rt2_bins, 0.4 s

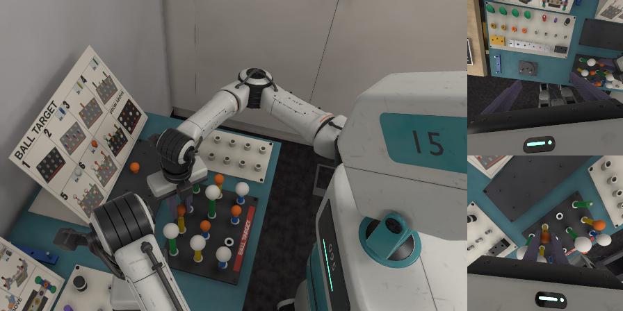R 432 -243 982, 0 0 -100, -88 -48 0, 25. L 470 59 1216, 0 0 -100, 0 -100 0, 128. Camera 374 313 1949, -7 -60 -80, -100 4 6

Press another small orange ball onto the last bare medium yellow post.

0 128 128 125 128 128 128 255 128 128 128 128 128 128 0
